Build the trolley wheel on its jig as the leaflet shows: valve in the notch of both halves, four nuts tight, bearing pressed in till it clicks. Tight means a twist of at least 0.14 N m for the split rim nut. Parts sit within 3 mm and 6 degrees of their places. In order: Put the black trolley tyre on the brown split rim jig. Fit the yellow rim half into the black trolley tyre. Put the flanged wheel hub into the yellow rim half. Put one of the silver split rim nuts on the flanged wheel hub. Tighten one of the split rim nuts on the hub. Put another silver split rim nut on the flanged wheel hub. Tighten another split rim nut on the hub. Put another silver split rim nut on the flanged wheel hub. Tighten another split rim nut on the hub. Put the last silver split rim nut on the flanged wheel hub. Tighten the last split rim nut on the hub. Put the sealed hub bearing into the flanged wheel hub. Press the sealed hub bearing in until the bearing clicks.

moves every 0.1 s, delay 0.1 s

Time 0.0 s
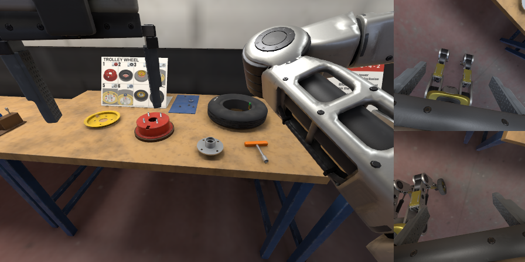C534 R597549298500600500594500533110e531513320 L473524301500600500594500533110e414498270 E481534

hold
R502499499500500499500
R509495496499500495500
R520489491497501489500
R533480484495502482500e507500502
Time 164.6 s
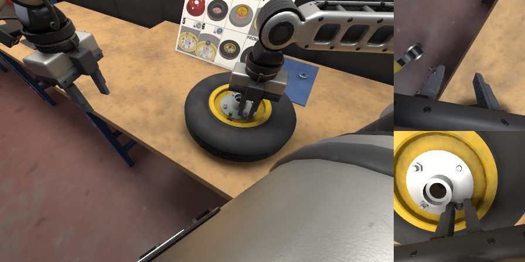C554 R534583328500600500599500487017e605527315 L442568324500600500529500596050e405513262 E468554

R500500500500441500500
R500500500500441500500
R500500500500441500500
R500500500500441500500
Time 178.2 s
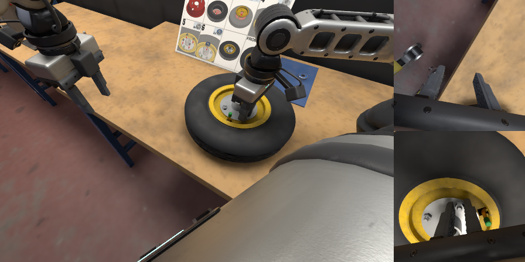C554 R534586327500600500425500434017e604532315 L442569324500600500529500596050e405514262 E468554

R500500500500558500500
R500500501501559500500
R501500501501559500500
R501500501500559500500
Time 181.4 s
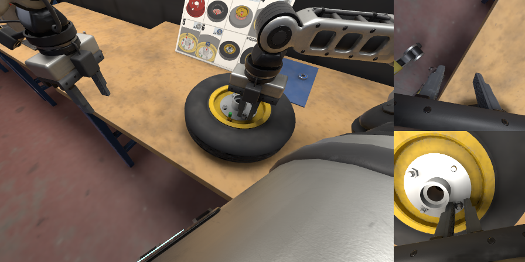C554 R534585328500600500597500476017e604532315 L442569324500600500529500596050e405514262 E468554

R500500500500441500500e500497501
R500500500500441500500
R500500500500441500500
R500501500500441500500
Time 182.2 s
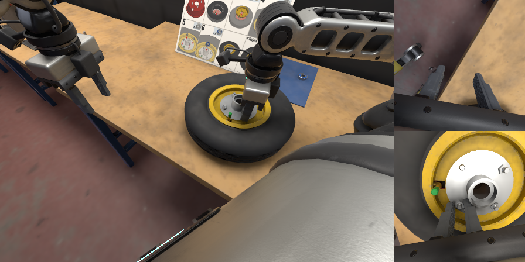C554 R534585327500600500507500600017e604532315 L442569324500600500529500596050e405514262 E468554

R500500500500441500500
R500500500500441500500
R500500500500441500500
R500500500500441500500
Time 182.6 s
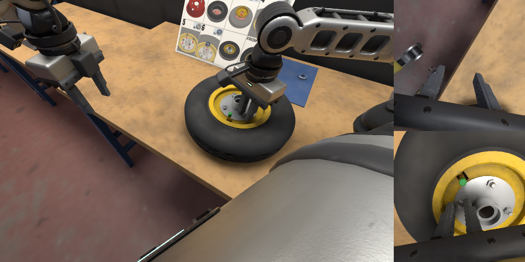C554 R534585327500600500428500569017e605532314 L442569324500600500529500596050e405514262 E468554

R500500500500441500500
R500500500500441500500
R500501500500441500500
R500502500500441500500
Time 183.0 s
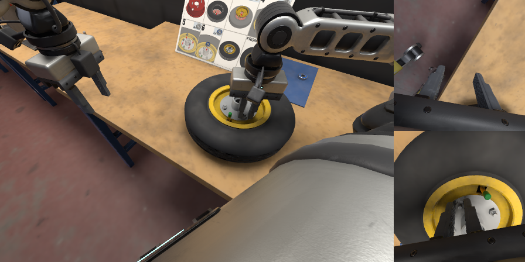C554 R534585327500600500401500489017e604532315 L442569324500600500529500596050e405514262 E468554

R500502500500441500500
R500502500500445500500
R500501500500466501500
R500500500500488501500
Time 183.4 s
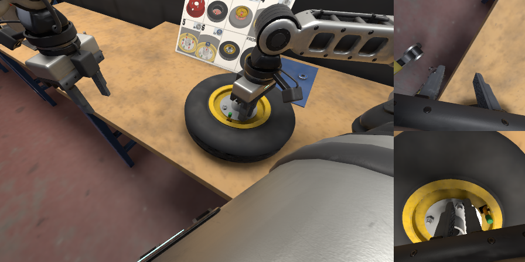C554 R534586327500600500433500426017e605532314 L442569324500600500529500596050e405514262 E468554

R500500500500498500500
R500500500
hold
R500500500500504500483
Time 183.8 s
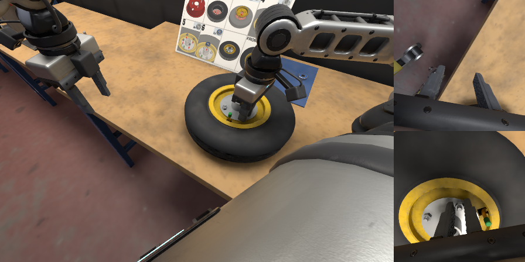C554 R534586327500600500435500424017e605532314 L442569324500600500529500596050e405514262 E468554

R500500500500524500500
R500500500500545500500
R500500500500555500500
R501500501500557500500
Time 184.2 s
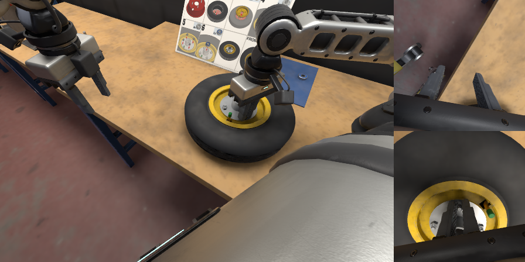C554 R533586327500600500405500469012e605532314 L442569324500600500529500596050e405514262 E468554

R501500501500557500500
R501500501500557500500
R501500501500557500500
R501500501500557499500
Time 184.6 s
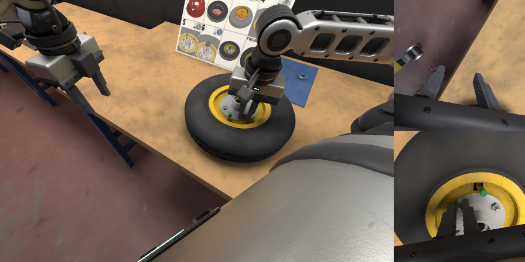C554 R533586327499600500414499551012e605532314 L442569324500600500529500596050e405514262 E468554

R501500501500557499500
R502500500500557500500e500497500
R502500500500557500500
R502500500500557500500
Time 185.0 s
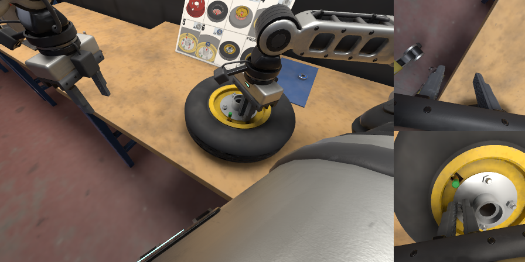C554 R533586327499600500481500598012e605532314 L442569324500600500529500596050e405514262 E468554

R502500500500557500500
R502500500499557499500
R502499500499557499500
R502499499500557500500
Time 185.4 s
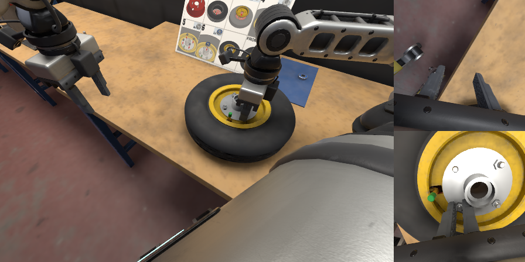C554 R533586328500600500560500580012e604532315 L442569324500600500529500596050e405514262 E468554

R502499499500557500500
R502499499500557500500
R501499499499557500500
R501499499499557500500
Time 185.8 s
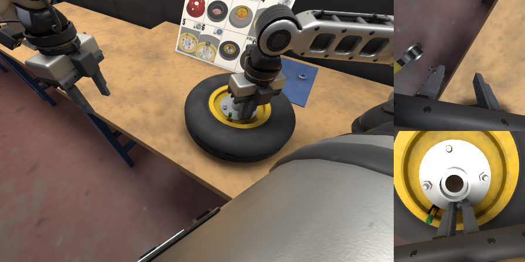C554 R533586328500600501600500508012e605532314 L442569324500600500529500596050e405514262 E468554

R501499499499557500500
R501499499499557500500
R501499499500557500500
R501499499500554500500
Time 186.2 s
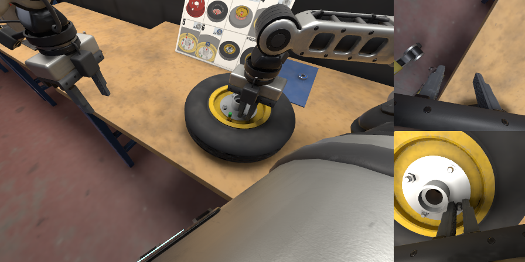C554 R533586328500600500573500432012e605533314 L442569324500600500529500596050e405514262 E468554

R501499499500535500500
hold
hold
R501499500499502499500
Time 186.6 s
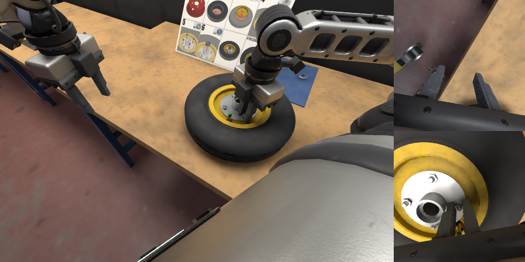C554 R533586328500600500550501413013e605532314 L442569324500600500529500596050e405514262 E468554

hold
R501499500500501500500
hold
hold
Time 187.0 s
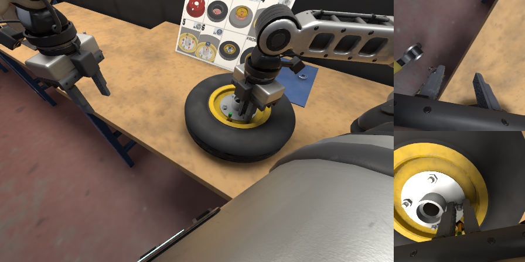C554 R534586328500600500549500413013e605533314 L442569324500600500529500596050e405514262 E468554

R501499500500500500514
R501499500500500500504
R501497500
R500487500
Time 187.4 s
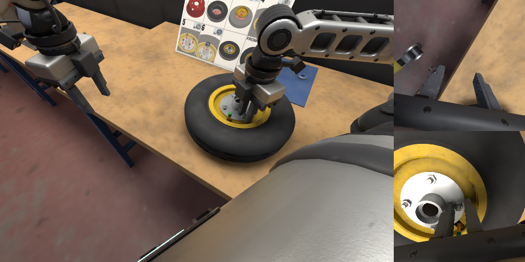C554 R534585328500600500548500413017e605532314 L442569324500600500529500596050e405514262 E468554

R502477502
R513473514501497498500
R526476529502494496500
R536487540502491496500
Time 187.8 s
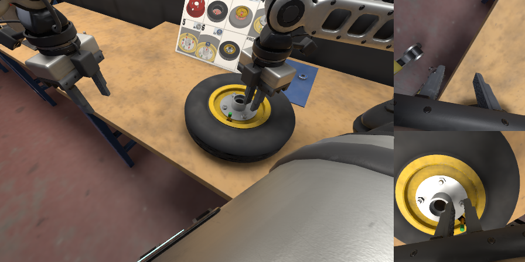C554 R539575334502600502552500415017e607528312 L442569324500600500529500596050e405514262 E468554

R542498547503490495500
R546505549504489494500
R546508550505488494500
R547508549505488494500
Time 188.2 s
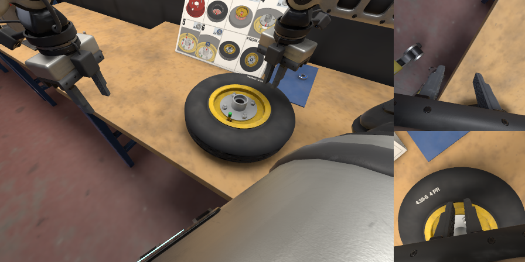C554 R558576354509599507565500424017e610522307 L442569324500600500529500596050e405514262 E468554

R548508548506488494500
R549509547506487494500
R550510546506487495500
R551511544506488495500
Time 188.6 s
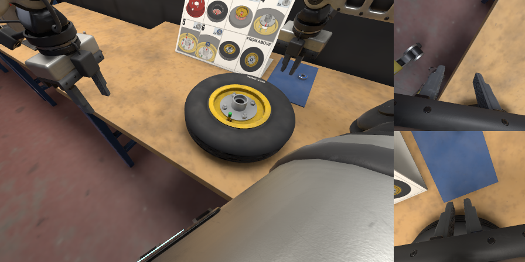C554 R578579375514598517578500437017e611520306 L442569324500600500529500596050e405514262 E468554

R551512541507489495500
R550512538506489496500
R548512534505490497500
R538510526504493497500
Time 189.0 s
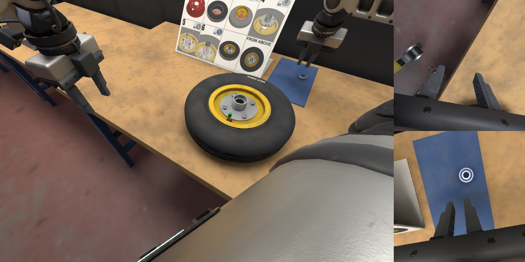C554 R600584391515595527587500450017e610523307 L442569324500600500529500596050e405514262 E468554

R526507517503496498500
R513504509502498499500
hold
hold
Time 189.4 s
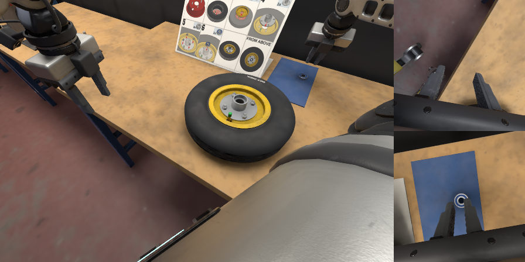C554 R607586396516594530589500454017e609525309 L442569324500600500529500596050e405514262 E468554

hold
R501511502500500500533
R501521503
R501528503
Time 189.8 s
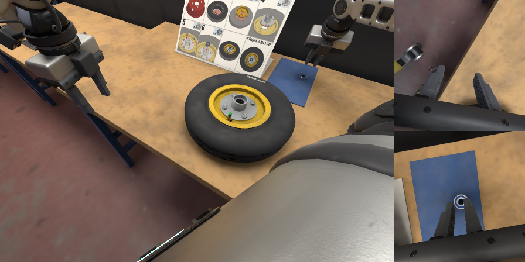C554 R607590397516594530589500454048e608526310 L442569324500600500529500596050e405514262 E468554

R501528502
R501524501
R501516501
R500508500
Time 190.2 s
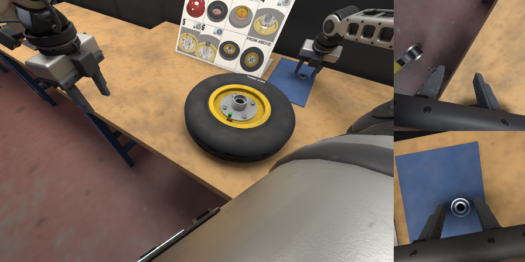C554 R608600397516594530589500454050e607530311 L442569324500600500529500596050e405514262 E468554

hold
hold
hold
R500500500500500500460
R500500500500500500460
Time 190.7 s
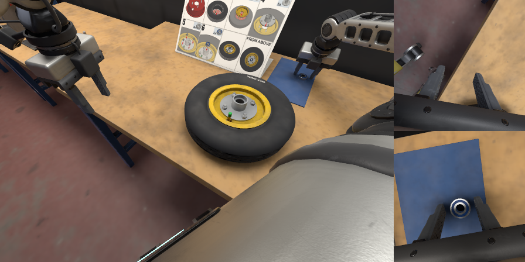C554 R608601397516594530589500454048e607530311 L442569324500600500529500596050e405514262 E468554

R500500500500500500460
R500500500500500500490
R500500500500500500490
R500500500500500500490
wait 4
R499487500
R495475498
